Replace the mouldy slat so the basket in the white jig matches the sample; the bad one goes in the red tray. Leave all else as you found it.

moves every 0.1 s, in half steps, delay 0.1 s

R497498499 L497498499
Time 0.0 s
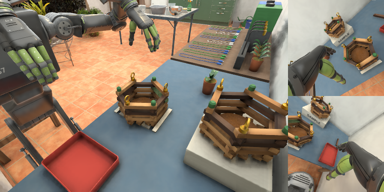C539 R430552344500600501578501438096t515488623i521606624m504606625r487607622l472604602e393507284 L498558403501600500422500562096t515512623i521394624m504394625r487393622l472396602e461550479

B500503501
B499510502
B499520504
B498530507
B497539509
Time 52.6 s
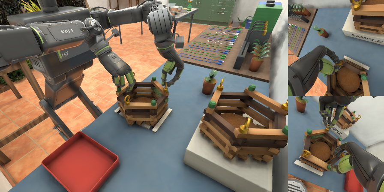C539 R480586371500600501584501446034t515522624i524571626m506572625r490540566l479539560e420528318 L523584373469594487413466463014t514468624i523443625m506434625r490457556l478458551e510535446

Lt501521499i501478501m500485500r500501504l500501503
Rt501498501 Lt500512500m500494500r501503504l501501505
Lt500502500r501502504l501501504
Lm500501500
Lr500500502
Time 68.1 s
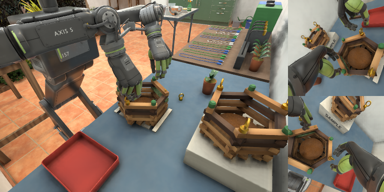C539 R485579353472594518579534449034t515522624i524571626m506572625r490540566l479539560e415530314 L513582387500600500462500593034t515478624i524429625m506429625r490460566l479461559e514543485

hold
hold
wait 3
R499510503 L501508502
R501524502t500504500i500495500m500495500 L501520502500498500500
R501528502 L501522502e500506500
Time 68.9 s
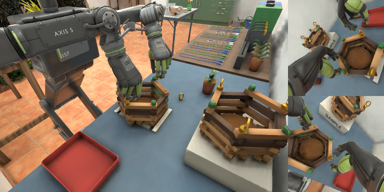C539 R486581353472594518579534449034t515522624i524571626m506571625r490540566l479539560e415531314 L514583387500600500463500593034t515478624i524429625m506429625r490460566l479461559e514544485

R498524501i500494500m500495500 L500516500e500502500
R496514502t500503501i500494500m500495500 L498510501
Ri500494500m500495500 L496510502
Rt500504500i500494500m500495500 L496512502t500499501
Rt500506500i500494500m500495500
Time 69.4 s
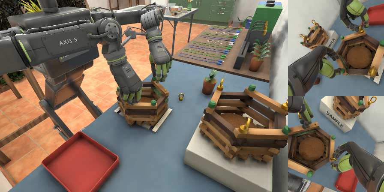C539 R485585353472594518579534449019t515528625i524561626m506563625r490540566l479539560e416533314 L514586387501600500462501593034t514478624i524429625m506429625r490460566l479461559e514544486

Rt500506500i500494500m500495500
Rt500505500i500499500m500494500 Lt502499501
Rt500506499i500500499m500494499 Lt503499500
Rt500506499m500500499 Lt503498500
Rt500505500
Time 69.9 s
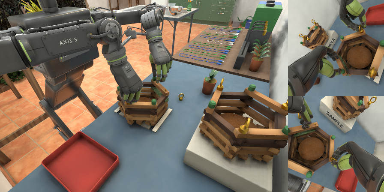C539 R486585353472594518579534449006t515536624i524558625m507557626r490540566l479539560e416533314 L514586387500600500462500593035t513479625i524429625m506429625r490460566l479461559e514544485

Rt499500500m500498499 Lt504498500
R497498499500496500500t500504498i499496499m499493498r500500499l500500499 Lt504498500
R500498500500476500500t501513494i498491497m499489496r500500497l500500497 Lt504498500
R501498502500452500500t503522490i498488496m499487494l501500497 Lt504497500
R500498504503428501500t502522490i498489496r500500497
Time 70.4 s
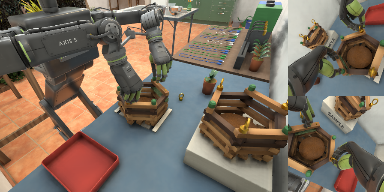C539 R486586353469594514585534459002t516539623i523556625m506555625r490540564l478539558e415534313 L514586387500600500462500593035t514479624i524429625m506429625r490460566l479461559e514544485

R500498506503408501500r500500497l501501498e498514496
R499498507503398501500r500500497l501500498 Lt505497500
R497498508501398502500i498491496r500500497l500500498 Lt505496500
R497500508501398502500r500500497l500500498
R494500507501398502500 Lt506496500
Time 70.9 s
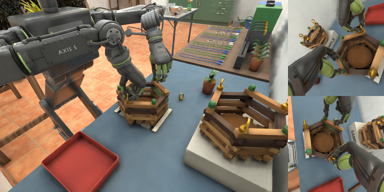C539 R486585354470594485585534540000t516540623i523555625m507555625r490540560l479540554e416540313 L514586387500600500462500593035t514479624i524429625m506429625r490460566l479461559e514544485

R493498505501398502500r500501498l500501498e522512513 Lt506495500
R493498505501398502500e523508514
R491498506500398500500e529508518
R491498504500400500500t500521491i499492497r499501498l500501499
R492500501499418503500 Lt506495500
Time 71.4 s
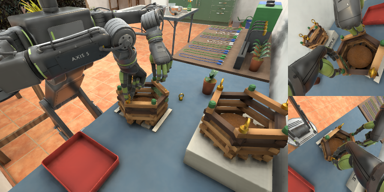C539 R486585355495594467515533593000t516540623i523554624m507555625r490541558l479541552e422543316 L514586387500600500462500593034t514478625i524429625m506429625r490460566l479461559e514544485

R496500500498440501500t500517493i499494498m499492496r500501499
R497498499498466501500t500506498i499498499m500497499r500500501
R497498499498488501500t500499500i500501500m500501500r501499501l500499501 Lt505496499
Rt500497500i500503500m500503500
Rt500496500i500505500m500505500 Lt505497499
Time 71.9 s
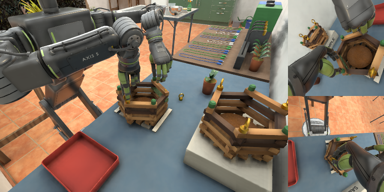C539 R486585355507594468479533592004t516537624i523556624m507555625r491541557l478541552e425544318 L514586387500600500462500593033t516477624i524429625m506429625r490460566l479461559e514544485

Rt499483500i500518501m500518500r499500503l500500502
Rt499475499i500521501m500522500r499499504 Lt503498500
Rl501499505
Rt500492500r500500505 Lt502499501
Rt500500501i501502500l500500503 Lt501500501
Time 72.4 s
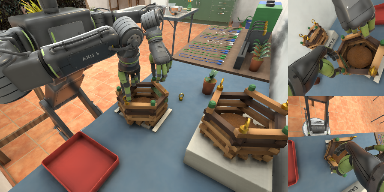C539 R486585355507594467479534592051t515512623i523578625m507579625r490540562l478540556e425544318 L514586387500600500462500593032t517476624i524429625m506429625r490460566l479461559e514544485

R497498499500504500500t500503501r500501503l500500502
R497498499500528500500m499500500r500500502 Lt500500501
R499498498499556498500e481492486 Lt500501500
R501498497499584498500 Lt500501500
R503500497500604500500l500499501
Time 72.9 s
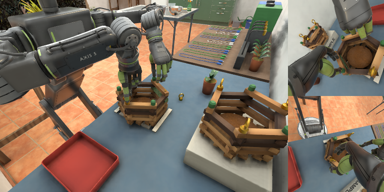C539 R486585354498594466507534594050t515515624i524578625m506580625r490540566l478540559e422542316 L514586387500600500462500593032t517476624i524429625m506429625r490460566l479461559e514543485

R503500497500614500500e472486483 Lt500501501
R505496496499616498500
R502498495499616498500
R501498493499616498500e482478492
R500498494499616498500
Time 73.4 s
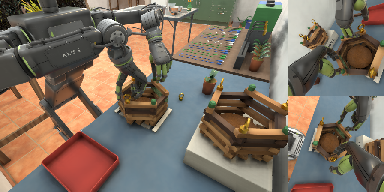C539 R486585354469594486586534538050t515515624i524578625m506580625r490540566l478539560e415538313 L514586387500600500462500593034t514478625i524429625m506429625r490460566l479461559e514544485

R498498494500616500500t500505500i500495500m500495500e497472503
R498498494500616500500 Lt502500500
R498498494499616498500t500505500i500495500m500495500
R495500493497616499500t500504500i500495500m500496500e517480515
R494498496498612501500t500504500i500495500m500496500e523480519 Lt502499500
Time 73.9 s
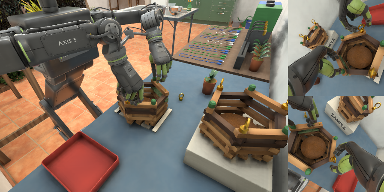C539 R486585353474594522573534440039t515520624i524573625m506574625r490540566l478539560e417531315 L514586387500600500462500593034t514478625i524429625m506429625r490460566l479461559e514544485

R495498498500594500500t500504500i500495500m500496500
R495498498500570500500t500504500i500495500m500496500
R496500500500538500500t500504500i500495500m500496500
R498498501500512500500t500504500i500495500m500496500 Lt502500500
R497498499t500504500i500495500m500496500
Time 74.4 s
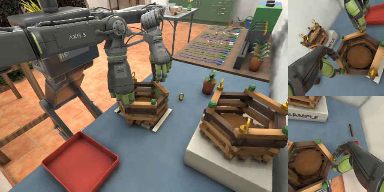C539 R486585354493594533521534408026t515526624i524565625m506568625r490540566l478539560e420530317 L514586387500600500462500593034t515478624i524429625m506429625r490460566l479461559e514544485

Rt500505500i500495500m500496500
Rt500505500i500495500m500496500
Rt500505500i500495500m500496500
Rt499505500i500495500m500496500
Rt499505500i499499500m500496500
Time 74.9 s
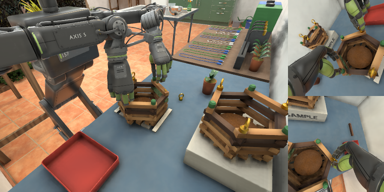C539 R486585353492594533521534408012t516533625i524558626m506561625r490540566l478539560e420530317 L514586387500600500462500593034t515478624i524429625m506429625r490460566l479461559e514544485

Rt500505500m500496500 Lt503499500
Rt500505500m500496500
Rt500505499m500495500
Rt500500499m500495500
R498500501500496500500t501506498i500495498m500498499
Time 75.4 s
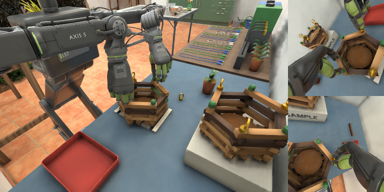C539 R486585353492594533521534408004t515538625i523558626m506556626r490540566l478539560e420530317 L514586387500600500462500593033t515477624i524429625m506429625r490460566l479461559e514544485

R501500502500474500500t502515495i499491497m500495497r500501498l501501498 Lt502500501
R502498504500446500500t503523492i498489496m500492495r500500497
R502498506502416499500t502520492r500500497l501501497e482504488
R503498507503394501500t502519493m499493496r500500497
R501498508503386501500t501518493r500500497l500500498
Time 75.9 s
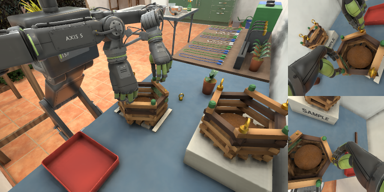C539 R486585354477594525562534429001t515540624i524557626m507554624r490540563l479540557e417531315 L514586387500600500462500593034t515478624i524429625m506429625r490460566l479461559e514544485

R499500509502384499500t501517493m499494497r500500497l500500498 Lt502500500
R497500510502384499500r500500497l500500498e489520489
R495500509501382502500r500500497l500501498
R495500509501382502500
R492500507503384501500r500501498l500501498
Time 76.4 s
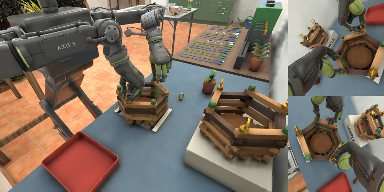C539 R486585354467594491591534524001t515540624i523557626m506554624r490540559l479541554e415538313 L514586387500600500462500593034t515478624i524429625m506429625r490460566l479461559e514544485

R490500506501384502500
R489500505501384502500e528516515 Lt503499501
R489498505501382502500m500495498r499501499l500501499e526510515
R490498502501386502500e526510517
R491500499499406503500 Lt503499500
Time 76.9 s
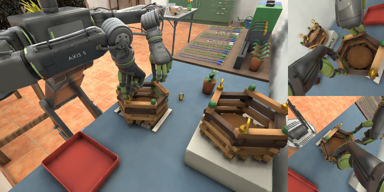C539 R485585355494594467520533592000t514540624i523557625m506553624r490541557l478542552e421542316 L514586387500600500462500593034t515478625i524429625m506429625r490460566l479461559e514544485

R493500499498430501500t502513496i499493498m500497499r500501499 Lt503498500
R496498500500462500500t501505499i500498500m500499500r501500500
Rt500499500i500501500m500502500
R497500499498498501500t500498499i500504499m500504500r500499501 Lt503499500
Rt500496499i500505499m500506500
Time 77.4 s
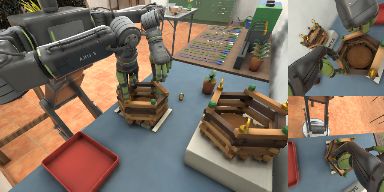C539 R484585355508594468479533592004t514537625i524557626m506554624r491541556l478542551e424543318 L514586387500600500462500593034t515478625i524429625m506429625r490460566l479461559e514544485

Rt500483499i500516500m500517501r499500503l500499501
Rt501476500i500520501m500522502r500499504l501497503
Rt501483500i500515500r500501505l501497504 Lt503499500
Rm500509500r500500505l501499505
Rr500500504l500500504
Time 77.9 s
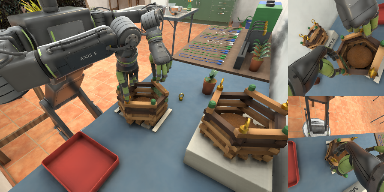C539 R484585355507594467479533592048t515515624i524578625m506577626r490541562l479539555e424543318 L514586387500600500462500593033t515477624i524429625m506429625r490460566l479461559e514544485

Rr500499503l500500503
hold
R498498501500504500500r500500501l500500501
R502498499500528500500
R506500498499556498500
